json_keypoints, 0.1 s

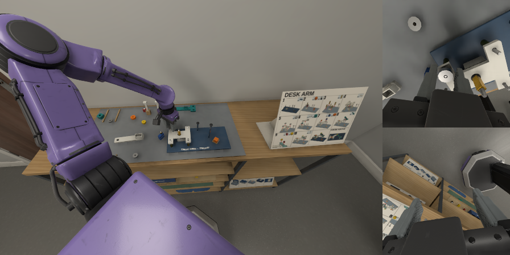R 391 -335 301, 0 0 -100, -99 10 0, 94. L 405 369 82, 0 0 -100, -1 -100 0, 33. Base. Head 34 52. Camera 113 42 614, 52 34 -78, 56 -83 0
{"right": {"points": [390.7, -334.9, 421.5, 447.4, -341.2, 301.5, 334.0, -329.2, 301.5]}, "left": {"points": [405.2, 368.9, 202.1, 404.6, 342.8, 82.1, 405.4, 395.9, 82.2]}, "base": [0.0, 0.0, 0.000], "head": [0.589, 0.901]}

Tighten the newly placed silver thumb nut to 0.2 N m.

{"right": {"points": [390.7, -335.2, 421.3, 447.4, -341.4, 301.3, 334.0, -329.4, 301.3]}, "left": {"points": [405.7, 369.0, 202.2, 420.1, 347.2, 82.1, 390.3, 391.1, 82.3]}}
